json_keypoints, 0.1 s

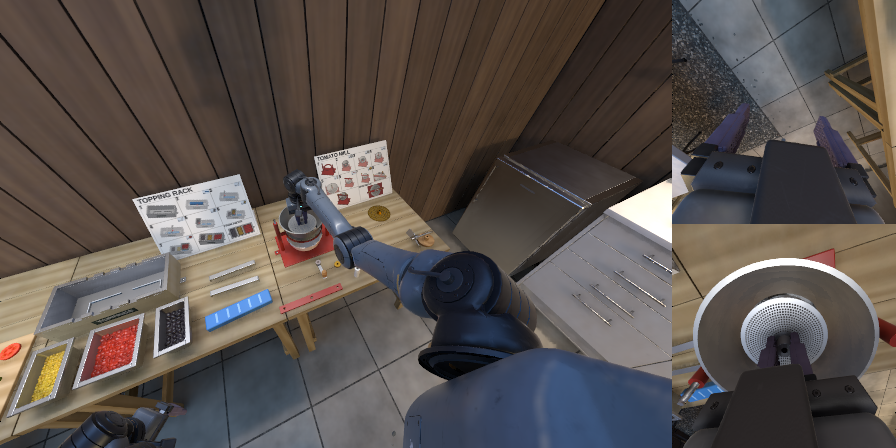R 506 -667 961, 0 0 -100, -82 -57 0, 20. L 568 59 937, 0 0 -100, 0 -100 0, 94. Base. Head -74 48. Camera 182 -76 1670, 19 -64 -74, -96 -28 0
{"right": {"points": [506.5, -667.5, 1080.8, 522.5, -656.2, 960.8, 490.0, -678.8, 960.8]}, "left": {"points": [568.3, 59.0, 1056.8, 568.3, 2.0, 936.8, 568.3, 116.0, 936.8]}, "base": [0.0, 0.0, 0.000], "head": [-1.289, 0.837]}

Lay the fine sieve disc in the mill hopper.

{"right": {"points": [506.4, -667.4, 1068.8, 514.5, -661.7, 948.8, 498.0, -673.2, 948.8]}, "left": {"points": [568.5, 58.9, 1056.9, 568.5, 1.9, 936.9, 568.4, 115.9, 936.9]}, "head": [-1.287, 0.838]}
